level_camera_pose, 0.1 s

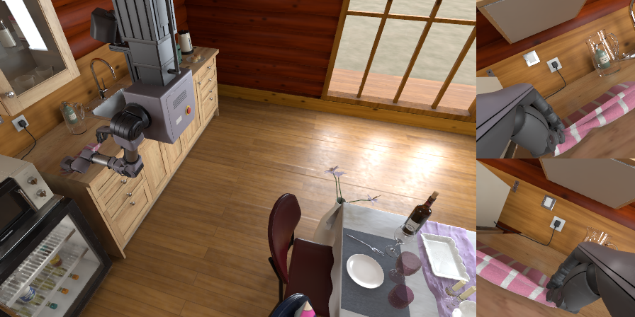R -911 1152 1443, -49 86 -11, -86 -46 24, 0, tips 14 37 124, 21 49 125, 5 49 126, -11 47 121, -28 49 110. L -981 1153 1203, -32 87 38, 82 46 -34, 0, tips 14 -37 124, 21 -49 125, 5 -48 125, -11 -47 122, -28 -48 110. Base. Camera 1368, 0 67 74, 100 0 0
R272788611451586489414454524000t500500500i500500500m500500500r500500500l500500500 L255788551468587538582546466000t500500500i500500500m500500500r500500500l500500500 B500500500

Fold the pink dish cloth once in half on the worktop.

R281792608445583486417449523000t508548469i498472484m500484491l500501500 L263792548465583543580551467000t508454470i498528483m500514492r500499500
